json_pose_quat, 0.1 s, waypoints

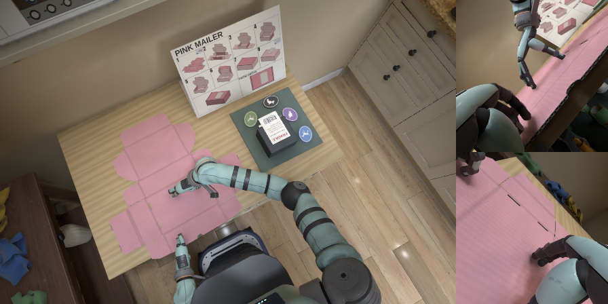R 462 27 883, 1 3 -100, 17 99 4, 81, tips 13 -11 103, 18 89 104, 3 90 105. L 299 114 865, 49 -8 -87, -86 14 -50, 21, tips 13 -16 90, 14 -62 92, 5 -37 62. Base. Camera 262 -54 1940, 24 -12 -96, -45 -89 0
{"right": {"position": [0.462, 0.027, 0.883], "rotation": [0.004, 0.084, 0.996, 0.018], "gripper": 0.081, "thumb": [0.013, -0.011, 0.103], "index": [0.018, 0.089, 0.104], "middle": [0.003, 0.090, 0.105]}, "left": {"position": [0.299, 0.114, 0.865], "rotation": [0.168, -0.624, 0.738, -0.195], "gripper": 0.021, "thumb": [0.013, -0.016, 0.090], "index": [0.014, -0.062, 0.092], "middle": [0.005, -0.037, 0.062]}, "base": [0.000, 0.000, 0.000]}

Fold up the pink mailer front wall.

{"right": {"position": [0.462, 0.027, 0.877], "rotation": [0.002, 0.084, 0.996, 0.013], "thumb": [0.014, -0.009, 0.103], "middle": [0.003, 0.091, 0.106]}, "left": {"position": [0.312, 0.115, 0.867], "rotation": [0.159, -0.626, 0.740, -0.187], "index": [0.014, -0.063, 0.092]}, "base": [0.000, 0.001, 0.000]}
